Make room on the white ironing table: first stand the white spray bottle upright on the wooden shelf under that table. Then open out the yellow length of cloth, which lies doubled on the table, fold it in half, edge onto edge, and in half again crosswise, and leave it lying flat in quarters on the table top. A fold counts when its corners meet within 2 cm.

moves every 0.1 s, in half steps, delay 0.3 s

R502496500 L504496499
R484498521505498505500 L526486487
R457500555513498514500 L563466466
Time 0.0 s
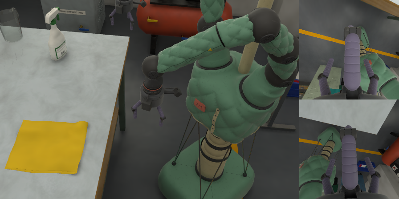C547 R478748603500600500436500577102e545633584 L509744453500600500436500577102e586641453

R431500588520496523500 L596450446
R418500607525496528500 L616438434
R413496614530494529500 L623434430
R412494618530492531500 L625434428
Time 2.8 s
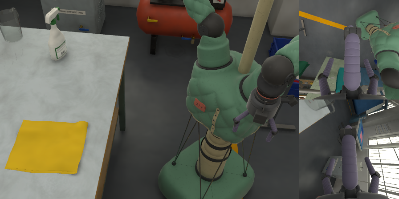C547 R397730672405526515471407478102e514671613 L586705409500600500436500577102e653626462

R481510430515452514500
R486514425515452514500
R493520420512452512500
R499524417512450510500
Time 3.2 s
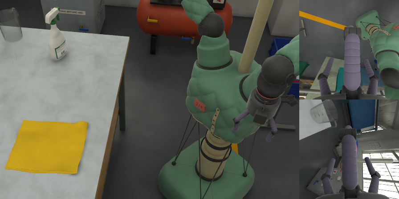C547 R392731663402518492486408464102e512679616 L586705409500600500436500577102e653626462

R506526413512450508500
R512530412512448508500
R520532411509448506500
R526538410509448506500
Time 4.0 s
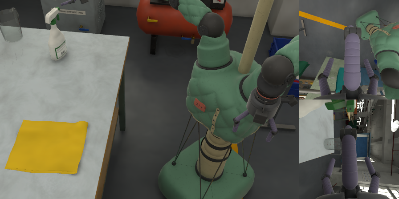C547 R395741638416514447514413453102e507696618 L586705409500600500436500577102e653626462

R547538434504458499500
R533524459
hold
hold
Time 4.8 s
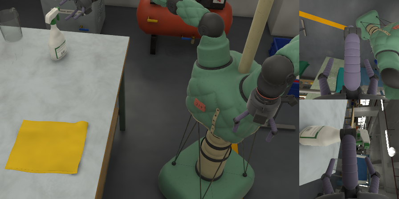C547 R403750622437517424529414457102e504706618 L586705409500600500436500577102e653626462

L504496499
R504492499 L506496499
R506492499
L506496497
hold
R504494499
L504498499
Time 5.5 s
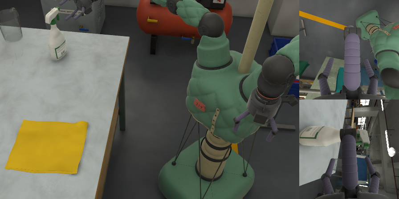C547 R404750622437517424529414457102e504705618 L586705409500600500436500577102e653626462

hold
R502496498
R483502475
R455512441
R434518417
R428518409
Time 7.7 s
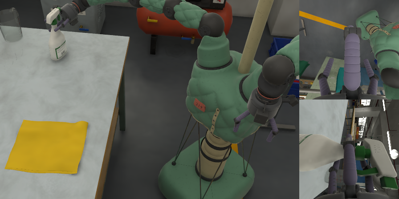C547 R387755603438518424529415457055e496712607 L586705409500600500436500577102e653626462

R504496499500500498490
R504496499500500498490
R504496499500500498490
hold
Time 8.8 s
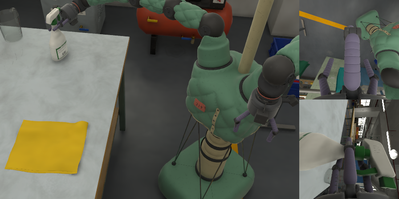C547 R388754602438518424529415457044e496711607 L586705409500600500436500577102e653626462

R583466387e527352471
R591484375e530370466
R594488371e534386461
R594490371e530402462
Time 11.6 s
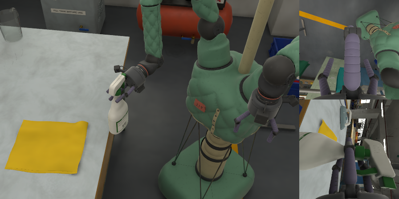C547 R476746473433517428526415455044e513654548 L586705408500600500436500577102e654626462

R526606467500500498500
R515626483
R507640495
R505646503
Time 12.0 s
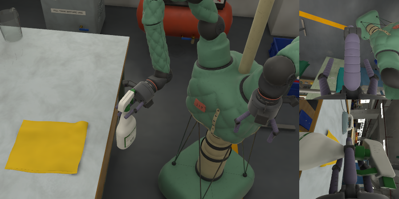C547 R483758463432517428527415455044e510665533 L586705408500600500436500577102e654626462

R505650505
R503652506
R503652506
R503652506
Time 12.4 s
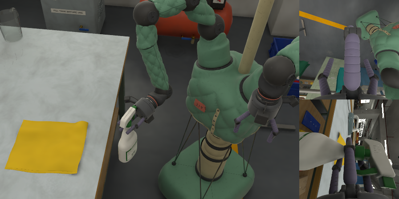C547 R484783462432516428527415455044e502689526 L586705408500600500436500577102e654626462

R503650506
R505650505
R503650506
R503646506e506644511
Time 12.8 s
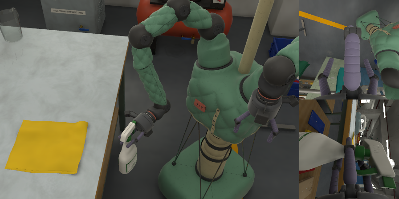C547 R484808462432516428527415455044e499714525 L586705408500600500436500577102e654626462

R503610506
R503564506
hold
hold
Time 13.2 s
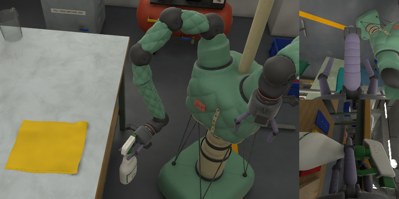C547 R484828462432516428527415455044e500736527 L586705408500600500436500577102e654626462

hold
hold
hold
hold
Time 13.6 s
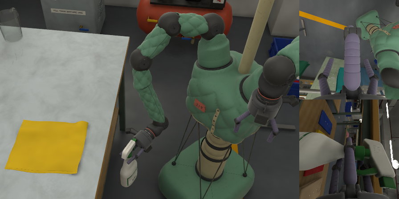C547 R484831462432518428526415454044e500739527 L586705408500600500436500577102e654626462

R500494502
R499496504
hold
hold
R500494502
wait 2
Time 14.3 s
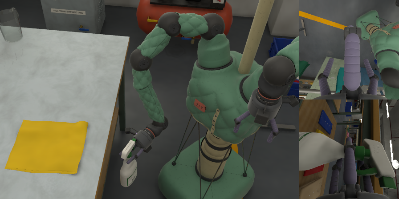C547 R484831463432518428526415454044e500740528 L586705408500600500436500577102e654626462

R500496502 L503500504
R500504502e500510500 L503506504e497508496
R500518502e500524500 L503520504e497522496
R502534502e500540500 L502536502e495540497
R502548502e502554500 L500552502e495550495
R502560502e502566500 L500564502e493556495
R502560502e502566500 L502564502e495556495
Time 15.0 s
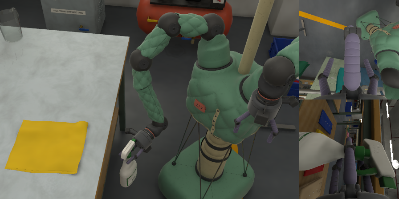C547 R483833463432518428526415455044e500742528 L586707409500600500436500577102e654629462

R502558502e500562500 L502560502e495558497
R500552502e500558500 L502556502e497556496
R500552502e500556500 L503556504e497558496
R500552502e500558500 L503556504e497560496
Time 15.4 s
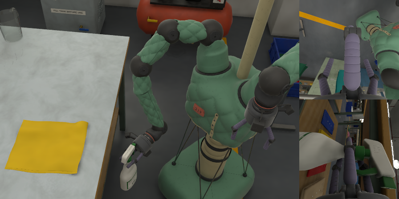C547 R484843463432517428526415455044e500752528 L586717408500600500436500577102e653637462

R500556500e500562500 L500558502e495562497
R502552500e500558498 L500554502e495560497
R502550500e500556498 L502552502e497556496
R502550502e500556500 L502554502e497556496
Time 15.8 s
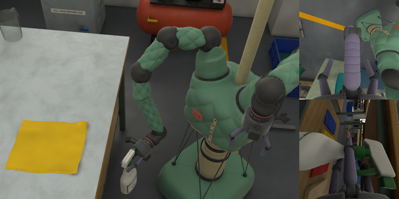C547 R483852463432518428526415455044e500762528 L586726409500600500436500577102e653646462

R500552502e500558500 L502556502e497558496
R500554502e498558500 L502556502e497562496
R500552502e498558500 L502556502e498562498
R502548502e498554498 L503550504e498562498
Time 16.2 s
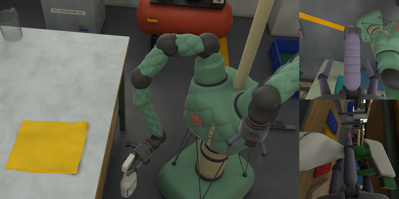C547 R484861463432518428526415455044e501770528 L586735409500600500436500577102e653655462

R502538502e498544498 L501542504e498558498
R502524500 L500526502e498540498
hold
hold
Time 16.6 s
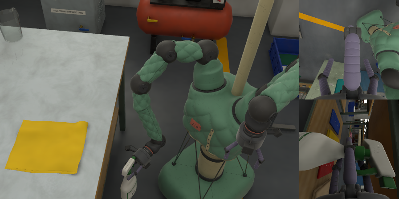C547 R483870463432518428526415454044e500779528 L586744409500600500436500577102e654665462

hold
hold
hold
hold
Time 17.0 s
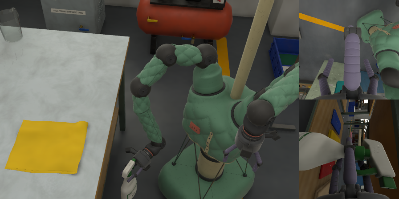C547 R484873462432518428526415455044e500781527 L586746409500600500436500577102e654668462

R465520521
R432544539
R401564557
R392572565
R388568567
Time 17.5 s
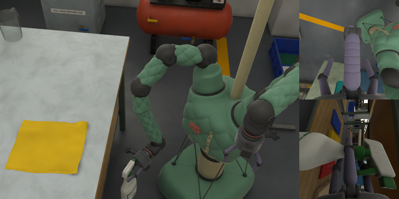C547 R482874463432518428526415455044e499783530 L586746408500600500436500577102e654668462

R390562565502502500500
R390552565502514500500
R392542565502526500500
R394532564500540498500
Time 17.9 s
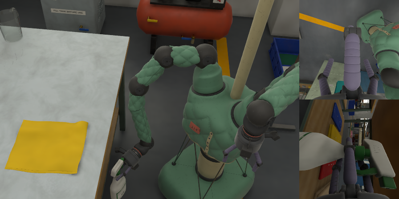C547 R465886472433517428526414456044e498793541 L586746409500600500436500577102e654668462

R396520564500548498500
R399512561500552498500
R401508559500552500500
R407506558500552500500
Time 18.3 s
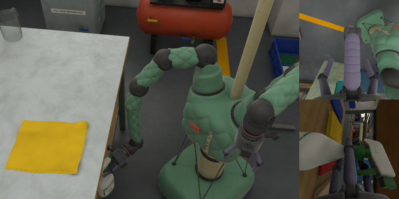C547 R446894483422517440519415451044e499799543 L586746409500600500436500577102e654668462

R414508552498548500500
R438518538498536498500
R462528525
R484536511
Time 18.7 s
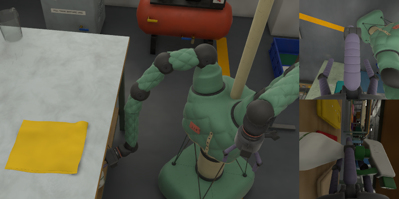C547 R433896490410517461507415448044e501803539 L586746409500600500436500577102e654668462

R495538505
R498526502
hold
L502498502
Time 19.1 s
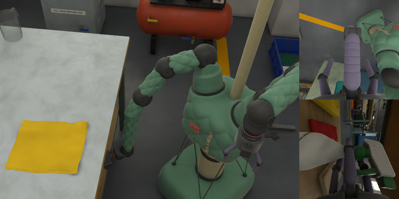C547 R426901494406517471500414448044e505810536 L586746409500600500436500577102e654668462

hold
hold
R505504503500500500540
R504502501500500500540
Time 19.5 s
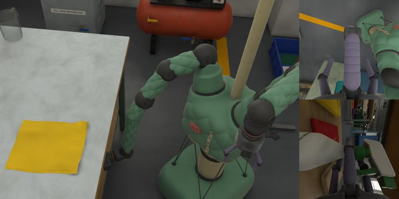C547 R425903494406517472500414448044e506811536 L586746409500600500436500577102e654668462

R504500501500500500540
R504500501500500500540
R504500501500500500540
R504500501500500500540
R504498501500500502536
R511496504
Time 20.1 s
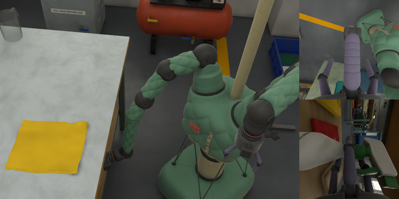C547 R426903494406517472500414448066e506811536 L586746409500600500436500577102e654668462

R543490514
R584482525
R618476533
R630470533500500500500e483460528
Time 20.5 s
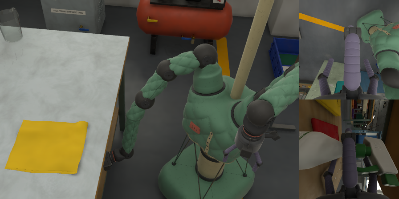C547 R429903495406517472500415448102e506811537 L586746409500600500436500577102e654668462

R630462521500498500500e488462521
R621454504500494500500
R605440474500484502500
R592428448496474501500
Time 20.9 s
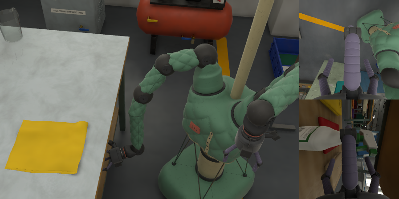C547 R448898500406518471500415448102e503804541 L586746409500600500436500577102e654668462

R582420424487470496500
R575416409474468491500
R571412401465470484500
R569408400462470481500
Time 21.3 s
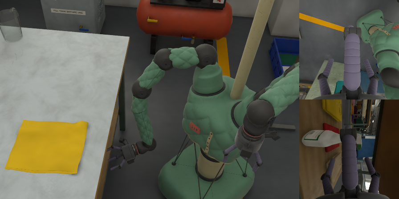C547 R463888492410518460505413451102e501796541 L586746409500600500436500577102e654668462

R567406400461470477500
R566402404463468474500
R561398413462470472500
R555392425464472472500
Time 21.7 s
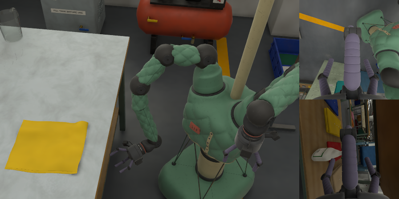C547 R472876479418518445502406467102e499784535 L586746409500600500436500577102e654668462

R544382441466482470500
R530374456466492470500
R519366472468500469500
R511360484468506469500
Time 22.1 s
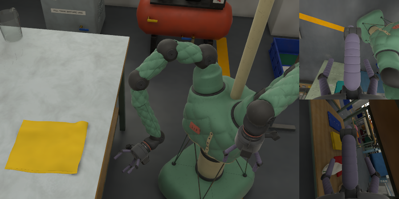C547 R481861467430518431490402485102e498769530 L586746409500600500436500577102e654668462

R505354493468508469500e510358488
R504358497468508469500e511362496 Le497496494
R502394500476506478500
R502438502
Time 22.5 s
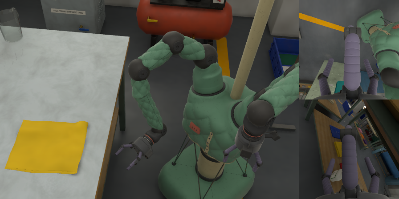C547 R483837463432518429471404504102e499748526 L586746409500600500436500577102e654668462

hold
R500490502
hold
hold
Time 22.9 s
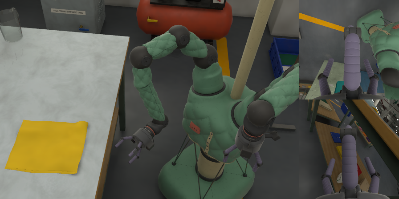C547 R483827463432517429464408512102e500735526 L586746408500600500436500577102e654667462

R500452500490502490500
R500408500480504481500
R500368500473506473500
R502356502470506469500
R500350502470508467500
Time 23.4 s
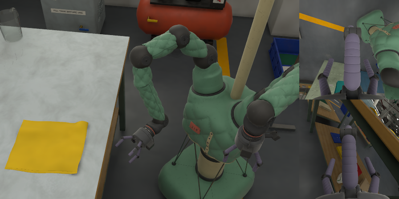C547 R483822463432517429461409516102e501730527 L586746409500600500436500577102e654667462

R500350502468508467500
R500350502468508467500
R498358498468508467500
R480398481471506465500
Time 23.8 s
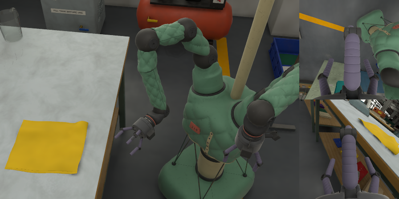C547 R483802463432517429448420529102e510707532 L586746409500600500436500577102e654667462

R459446463474504460500
R442484448478502457500
R433502443479502455497
R431504446481504455500
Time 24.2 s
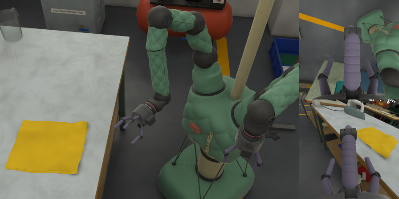C547 R481782460433519428435439545102e519691540 L586746409500600500436500577102e654667462

R429504448481504455496
R430502452483506454500
R430502454485508452500
R431500458485510452500
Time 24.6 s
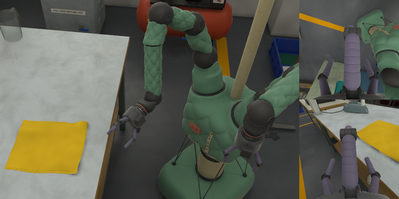C547 R472783452437526427425459551099e517691539 L586746409500600500436500577102e654667462

R432500462487510454500
R433498468487512454500
R436498471489514453497
R436496475489516453500
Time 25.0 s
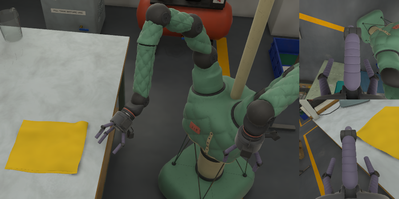C547 R459784444442536427419487558098e515692537 L586746409500600500436500577102e654667462

R439496479490516455496
R440496485492518455500
R443496488494520454500
R446496492494522456500
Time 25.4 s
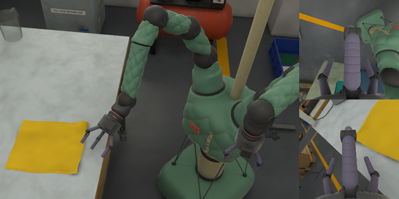C547 R449784439447546429424510564094e512693536 L586746409500600500436500577102e654667462

R448496495496524456500
R451498501496524458500
R454496502496526458497
R459498508498526458500
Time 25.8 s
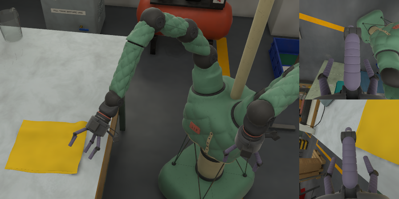C547 R440784437452556433436529571094e509695534 L586746409500600500436500577102e654667462

R461498511499528460500
R462498515501530461500
R465500519501532461500
R467500520503532463500
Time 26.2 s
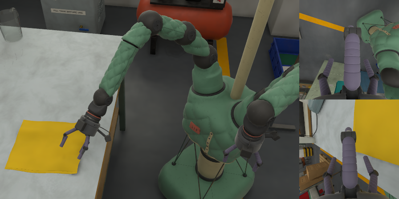C547 R434784437456565438452542577094e507697532 L586746409500600500436500577102e654667462

R470500524503534463500
R474500525504534465500
R476500527506536464497
R479500530506536466500
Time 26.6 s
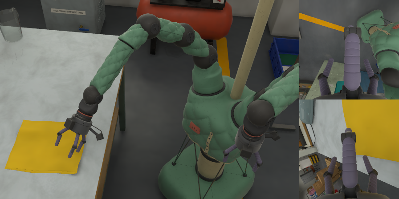C547 R428785440461574445475549584091e505700530 L586746409500600500436500577102e654667462

R481498532506536466496
R486500533506538468500
R488498533508538468500
R492500534509538470500
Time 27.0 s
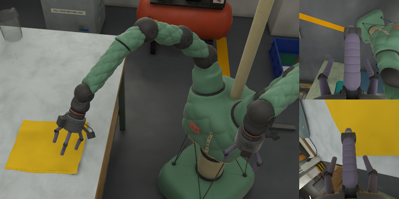C547 R424785444467584456505548588087e503703528 L586746409500600500436500577102e654667462

R492500536509538470500
R495498538511540472500
R497498539511540473497
R499498541511542473500
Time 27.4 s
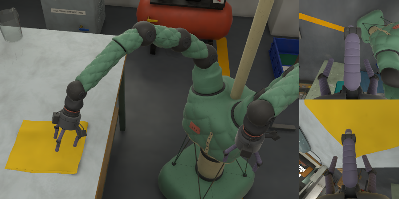C547 R422786450474590465530542586087e501706526 L586746409500600500436500577102e654667462

R502496542512542475500
R504496542514542475500
R506494542514542477496
R508494541514542477500
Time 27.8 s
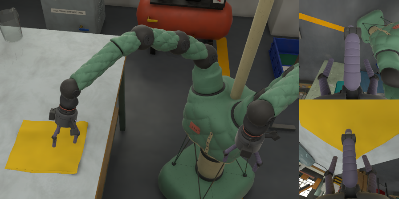C547 R421786455481595476554531578087e500709525 L586746409500600500436500577102e654667462

R510492543514542479500
R512490545516542479500
R512490545517542481500
R514490544517544481500
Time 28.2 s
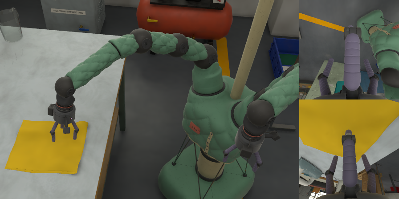C547 R422785462489598486573517566083e498712523 L586746409500600500436500577102e654667462

R515488540517542483500
R514488530512530488500
hold
hold
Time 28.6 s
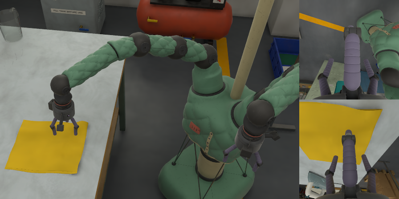C547 R424784468497600497588504548083e497716521 L586746409500600500436500577102e654667462

hold
R502498502
hold
hold
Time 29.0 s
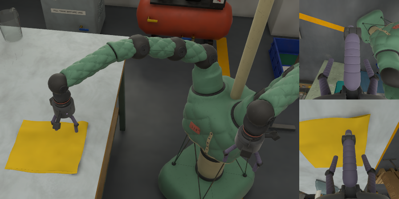C547 R425784470500600500591500541083e496717521 L586746409500600500436500577102e654667462

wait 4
R504532501
R504564501
R505588503
R500588502
R500568502
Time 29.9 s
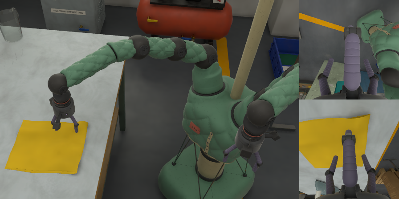C547 R425787470500600500591500541083e496718521 L586746409500600500436500577102e654667462

R502548502
R502526502
hold
R502504502500500500497
